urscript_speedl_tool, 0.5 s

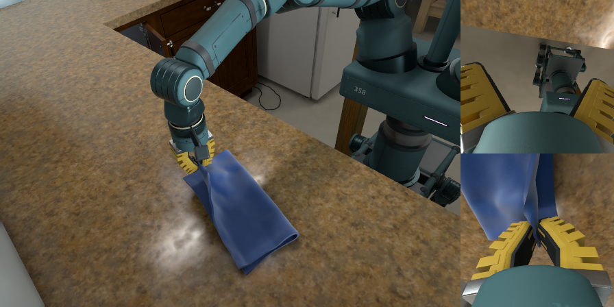R -114 493 466, 1 100 0, -86 1 -52, 2. L 396 322 309, 0 100 0, -69 0 72, 87. Camera 550, -6 71 70, 100 9 0

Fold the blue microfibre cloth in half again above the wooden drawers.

speedl(in_tool([-0.011, 0.015, 0.041, -0.01, -0.01, 0.00]), a=5) # right
rq_move(179) # right
speedl(in_tool([0.000, 0.000, 0.000, 0.00, 0.00, 0.00]), a=5) # left
rq_move(1) # left
